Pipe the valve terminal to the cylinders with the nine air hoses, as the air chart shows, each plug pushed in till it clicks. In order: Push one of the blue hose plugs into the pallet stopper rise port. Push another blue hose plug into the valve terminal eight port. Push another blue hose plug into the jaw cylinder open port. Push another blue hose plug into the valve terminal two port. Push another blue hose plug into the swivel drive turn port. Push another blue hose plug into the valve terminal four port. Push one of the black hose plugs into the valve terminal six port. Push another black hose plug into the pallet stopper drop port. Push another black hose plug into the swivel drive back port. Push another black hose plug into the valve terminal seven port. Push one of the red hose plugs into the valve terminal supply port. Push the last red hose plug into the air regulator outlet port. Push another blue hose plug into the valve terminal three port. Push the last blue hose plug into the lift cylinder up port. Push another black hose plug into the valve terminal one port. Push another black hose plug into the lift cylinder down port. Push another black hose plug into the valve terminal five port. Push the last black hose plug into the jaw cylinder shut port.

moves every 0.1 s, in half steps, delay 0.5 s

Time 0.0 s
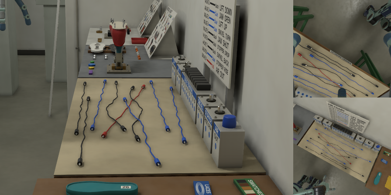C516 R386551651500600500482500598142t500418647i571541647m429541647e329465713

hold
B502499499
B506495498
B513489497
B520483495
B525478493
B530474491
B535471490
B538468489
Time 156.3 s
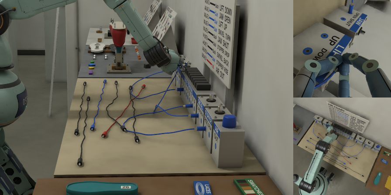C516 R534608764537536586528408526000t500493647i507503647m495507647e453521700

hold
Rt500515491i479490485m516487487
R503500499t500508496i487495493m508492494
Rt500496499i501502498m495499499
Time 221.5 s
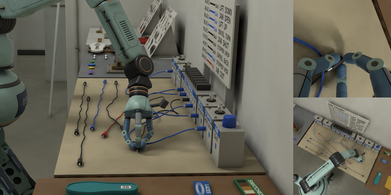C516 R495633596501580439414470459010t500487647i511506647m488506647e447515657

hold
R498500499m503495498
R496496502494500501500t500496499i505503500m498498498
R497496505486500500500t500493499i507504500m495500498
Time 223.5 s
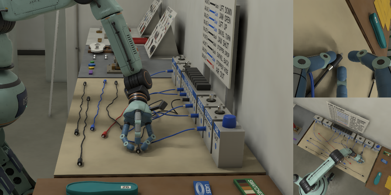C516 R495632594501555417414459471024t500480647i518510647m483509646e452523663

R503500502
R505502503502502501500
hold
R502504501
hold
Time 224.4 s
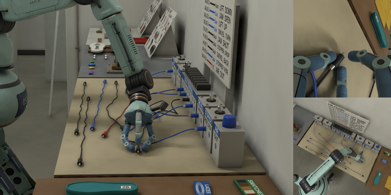C516 R495633595500556417414458472024t500480647i518510647m483509646e452524663

hold
hold
Rm500500501
Rt500501500i498499499m501500500
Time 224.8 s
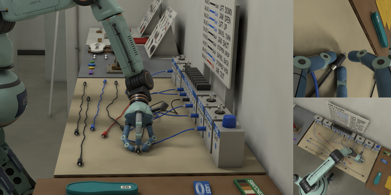C516 R496634595500556417414458472023t500481646i518510647m483510646e452525663

R500506500t500504499i494497498m505497498
hold
Rt500503499i495497498m504497498
Ri497498499m503498499
Rt500502499
R498502499
hold
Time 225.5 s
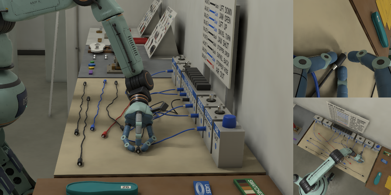C516 R496634595500556417413459472020t500483646i516509646m484510646e453525663

hold
R500492500
R503480499
R504462498499500497500t500501500i501500500m501498499
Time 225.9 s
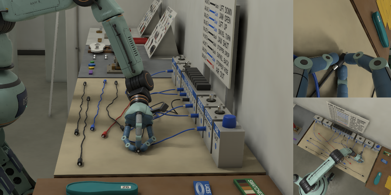C516 R496634595500556417414459472013t500485645i511506644m487508645e453525663

R503446495500500496500
R509436486500500488500
R517430477499500478500t500501500
R527432477501498472500
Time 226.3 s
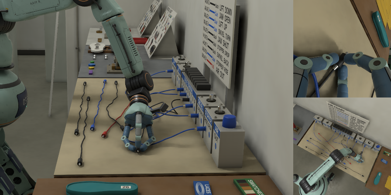C516 R495633595500556417414458472012t500485645i511506644m487509645e452523663

R534432479500498469500
R548436488501498472500
R559442497500498474500
R566454504499498476500
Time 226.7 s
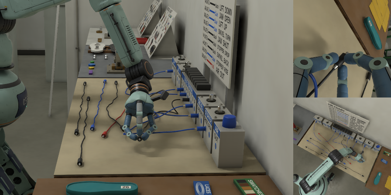C516 R497623594503556417412463472013t500484645i511506644m487508645e449516663

R571466511500498477500
R574478514500498474500
R576488515499498471500
R572498529499498471500
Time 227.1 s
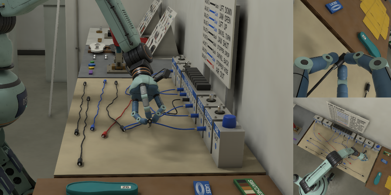C516 R505608590516555418406482470013t500484646i512506644m487508645e444507663

R566506546499496471500
R560514554499496471500
R557520552501496472500
R549526535501498479500m501498500
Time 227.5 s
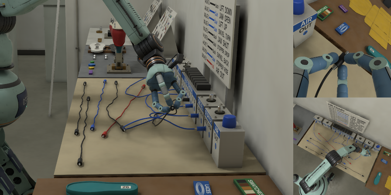C516 R520600591526550418405500469013t500484646i512506644m487508645e445508664

R539528520500498486500
R527522510
R516514505t500501500i499500501m501499500
R506508502
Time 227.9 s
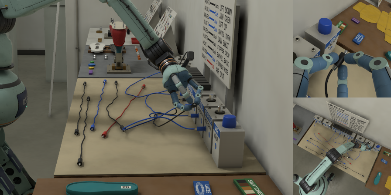C516 R537601602539542418408523468013t500484646i512506644m487508645e451517670

Rt500501500i499500500
R503502499501500498500t500501500m499496500
Rt500502500i499499500m499495500
Ri498499500
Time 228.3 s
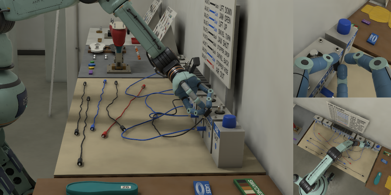C516 R545606605543539419411531467012t500485645i512506644m489508645e454524671

R503502499500498500500t500502499i498499499m500494499
R501502498496492500500t500502499i497499499
R498500499491484499500t500502499i498499499m500493499
R498500499491478499500
